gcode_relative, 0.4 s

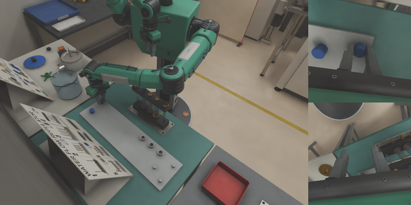R 291 24 251, 0 0 -100, 52 85 0, 44. L 521 -153 27, 0 0 -100, -96 29 0, 23. Camera 1052 388 826, -60 -26 -75, -42 91 2

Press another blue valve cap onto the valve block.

T2 G91 G1 X-2.3 Y18.9 Z64.5 A0.0 B0.0 C0.0 S0.4
